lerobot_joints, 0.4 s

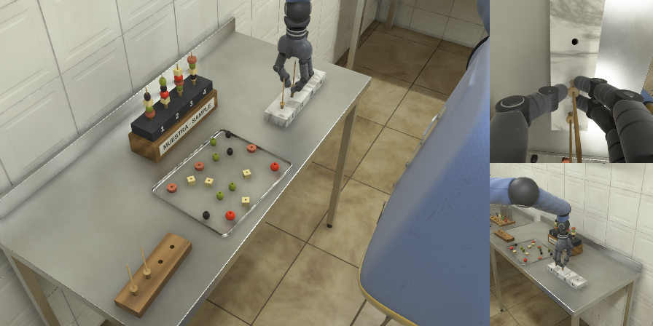R joints 102 62 -126 100 -65 1 -57, 692 -524 90, -1 0 -100, -100 -7 1, 6, tips 0 -16 177, 15 12 178, -15 13 178. Torso joints 853. Base. Camera 46 667 1070, 41 -58 -71, -82 -58 0
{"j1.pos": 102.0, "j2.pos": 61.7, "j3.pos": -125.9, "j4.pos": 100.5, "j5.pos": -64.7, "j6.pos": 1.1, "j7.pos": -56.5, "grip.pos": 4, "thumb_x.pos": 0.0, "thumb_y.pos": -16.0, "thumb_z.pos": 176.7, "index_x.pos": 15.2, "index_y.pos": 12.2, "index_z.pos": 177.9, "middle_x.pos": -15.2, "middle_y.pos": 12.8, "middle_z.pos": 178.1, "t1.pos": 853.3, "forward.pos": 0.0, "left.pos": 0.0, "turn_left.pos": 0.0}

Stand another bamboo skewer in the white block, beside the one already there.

{"j1.pos": 101.3, "j2.pos": 61.5, "j3.pos": -125.9, "j4.pos": 100.1, "j5.pos": -64.1, "j6.pos": 0.8, "j7.pos": -56.6, "grip.pos": 0, "thumb_x.pos": 0.0, "thumb_y.pos": -13.0, "thumb_z.pos": 175.3, "index_x.pos": 15.2, "index_y.pos": 9.9, "index_z.pos": 177.3, "middle_x.pos": -15.2, "middle_y.pos": 10.8, "middle_z.pos": 177.3, "t1.pos": 853.4, "forward.pos": 0.0, "left.pos": 0.0, "turn_left.pos": 0.0}
